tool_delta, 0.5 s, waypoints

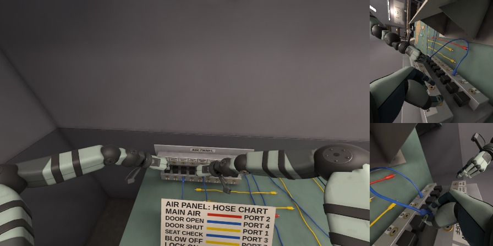R 92 598 370, 9 91 40, -99 5 11, 2, tips 12 27 105, 13 47 106, 6 37 55, -9 35 48. L -109 541 378, 5 86 50, -99 0 10, 16, tips 12 -19 104, 13 -60 106, 5 -36 62, -9 -34 55. Base. Camera 1593, 0 58 82, 100 0 0

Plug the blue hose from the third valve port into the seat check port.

R537318587505504527498t501509498i501491497m500500500r500500500 L500499500500500500499t500499500i500500500m500500500r500500500 B500500500
